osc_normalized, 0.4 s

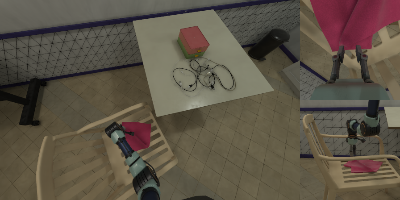R 347 186 510, 1 0 -100, -94 34 -1, 33. Base. Camera 255 -11 1345, 35 -7 -93, -20 -98 0

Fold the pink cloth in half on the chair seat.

[-0.506, -0.101, -0.001, -0.001, 0.005, -0.411, 0.32, 0.000, 0.000, 0.000]
